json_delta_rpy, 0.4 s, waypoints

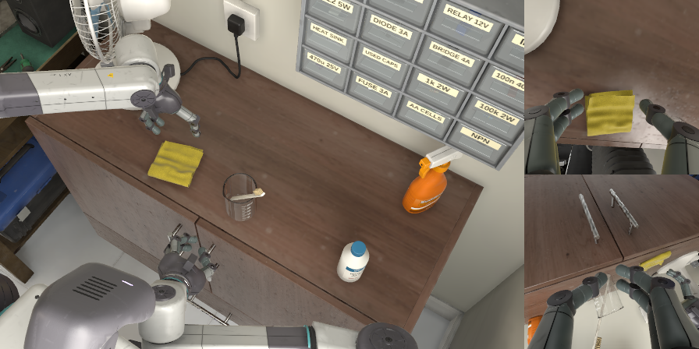R 405 117 856, 68 27 -68, -6 95 32, 11, tips 0 -14 146, 12 14 146, -12 13 147. L 614 315 867, 9 -18 -98, 24 -95 19, 77, tips 0 48 145, 12 -47 147, -12 -47 147. Camera 118 -215 1950, 41 25 -88, 53 -85 1

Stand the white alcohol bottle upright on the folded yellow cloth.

{"right": {"position": {"x": 0.7, "y": 0.0, "z": -0.4}, "thumb": {"thumb_x": 0.0, "thumb_y": -0.1, "thumb_z": 0.1}, "index": {"index_x": 0.0, "index_y": -0.4, "index_z": 0.5}, "middle": {"middle_x": 0.0, "middle_y": -0.5, "middle_z": 0.2}}, "left": {"position": {"x": 6.2, "y": -22.7, "z": 2.2}, "rotation": {"roll": 6.9, "pitch": 10.8, "yaw": -19.4}, "grip": 0.62, "thumb": {"thumb_x": 0.0, "thumb_y": 0.3, "thumb_z": 0.0}, "index": {"index_x": 0.0, "index_y": -0.4, "index_z": 0.0}, "middle": {"middle_x": 0.0, "middle_y": -0.3, "middle_z": 0.0}}}
